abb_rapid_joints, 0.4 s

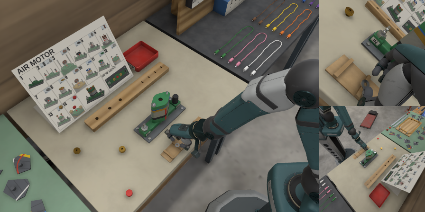R joints 36 24 136 -17 4, 427 -246 21, 2 3 -100, 78 -63 0, 15, tips 17 25 106, 17 68 108, 7 43 74. Torso joints 630. Base. Camera 514 238 964, -2 -58 -82, -100 3 0
MoveAbsJ [36.0,23.8,136.3,-17.2,3.6], vmax, fine, tool0;
g_MoveTo 15.3;
Set_thumb [17.3,25.4,106.4];
Set_index [17.1,68.1,107.6];
Set_middle [6.6,43.3,74.3];
Set_torso [629.7];
Set_base [0.0,0.0,0.0];

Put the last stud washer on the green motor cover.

MoveAbsJ [36.1,25.7,136.4,-19.2,3.5], vmax, fine, tool0;
g_MoveTo 15.7;
Set_thumb [16.5,25.6,106.9];
Set_index [17.0,68.0,107.6];
Set_middle [6.6,43.3,74.4];
